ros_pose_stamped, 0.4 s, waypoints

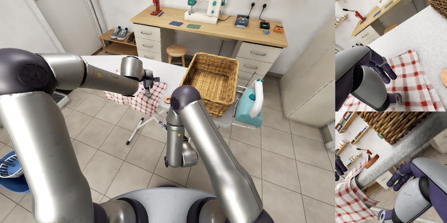R 472 9 811, 60 77 -22, 79 -61 0, 54, tips 17 16 137, 26 87 138, 5 87 137, -15 87 134. L 591 95 925, 4 0 -100, -99 12 -4, 30, tips 16 -28 137, 25 -74 138, 6 -75 138, -14 -75 134. Camera 44 -1 1436, 61 0 -79, -1 -100 0
right_pose: {position: {x: 0.4717, y: 0.0091, z: 0.8110}, orientation: {x: -0.700, y: -0.343, z: -0.562, w: 0.275}}
right_gripper: {position: 0.0537}
right_thumb: {thumb_x: 0.0165, thumb_y: 0.0165, thumb_z: 0.1368}
right_index: {index_x: 0.0257, index_y: 0.0865, index_z: 0.1383}
right_middle: {middle_x: 0.0055, middle_y: 0.0868, middle_z: 0.1375}
right_ring: {ring_x: -0.0150, ring_y: 0.0873, ring_z: 0.1342}
left_pose: {position: {x: 0.5914, y: 0.0954, z: 0.9246}, orientation: {x: -0.662, y: 0.749, z: -0.014, w: 0.016}}
left_gripper: {position: 0.0300}
left_thumb: {thumb_x: 0.0165, thumb_y: -0.0280, thumb_z: 0.1370}
left_index: {index_x: 0.0245, index_y: -0.0742, index_z: 0.1376}
left_middle: {middle_x: 0.0055, middle_y: -0.0749, middle_z: 0.1380}
left_ring: {ring_x: -0.0140, ring_y: -0.0754, ring_z: 0.1337}

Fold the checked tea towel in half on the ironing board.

right_pose: {position: {x: 0.4717, y: 0.0092, z: 0.8109}, orientation: {x: -0.700, y: -0.343, z: -0.562, w: 0.275}}
right_gripper: {position: 0.0539}
right_thumb: {thumb_x: 0.0166, thumb_y: 0.0160, thumb_z: 0.1369}
right_index: {index_x: 0.0259, index_y: 0.0869, index_z: 0.1379}
right_middle: {middle_x: 0.0055, middle_y: 0.0874, middle_z: 0.1373}
right_ring: {ring_x: -0.0149, ring_y: 0.0873, ring_z: 0.1342}
left_pose: {position: {x: 0.5786, y: 0.0747, z: 0.8944}, orientation: {x: -0.641, y: 0.767, z: -0.017, w: 0.012}}
left_thumb: {thumb_x: 0.0168, thumb_y: -0.0286, thumb_z: 0.1372}
left_index: {index_x: 0.0244, index_y: -0.0744, index_z: 0.1382}
left_middle: {middle_x: 0.0055, middle_y: -0.0751, middle_z: 0.1381}
left_ring: {ring_x: -0.0143, ring_y: -0.0753, ring_z: 0.1338}
